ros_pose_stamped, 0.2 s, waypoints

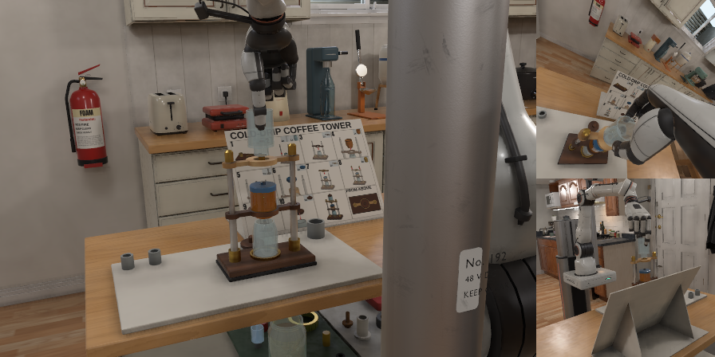R 699 -2 338, 0 0 -100, 94 -34 0, 31, tips 21 30 177, 22 101 178, 9 64 90, -15 60 80, -31 59 72. Camera -254 313 466, 92 -31 -25, -33 -94 -4
pose: {position: {x: 0.6995, y: -0.0020, z: 0.3384}, orientation: {x: 0.819, y: 0.574, z: 0.000, w: 0.000}}
gripper: {position: 0.0311}
thumb: {thumb_x: 0.0215, thumb_y: 0.0301, thumb_z: 0.1767}
index: {index_x: 0.0216, index_y: 0.1013, index_z: 0.1777}
middle: {middle_x: 0.0087, middle_y: 0.0637, middle_z: 0.0898}
ring: {ring_x: -0.0145, ring_y: 0.0603, ring_z: 0.0797}
little: {little_x: -0.0312, little_y: 0.0594, little_z: 0.0722}

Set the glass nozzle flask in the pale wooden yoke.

pose: {position: {x: 0.7003, y: -0.0027, z: 0.3313}, orientation: {x: 0.819, y: 0.574, z: 0.000, w: -0.004}}
gripper: {position: 0.0159}
thumb: {thumb_x: 0.0225, thumb_y: 0.0479, thumb_z: 0.1735}
index: {index_x: 0.0236, index_y: 0.0846, index_z: 0.1742}
middle: {middle_x: 0.0088, middle_y: 0.0637, middle_z: 0.0898}
ring: {ring_x: -0.0148, ring_y: 0.0608, ring_z: 0.0795}
little: {little_x: -0.0305, little_y: 0.0594, little_z: 0.0721}
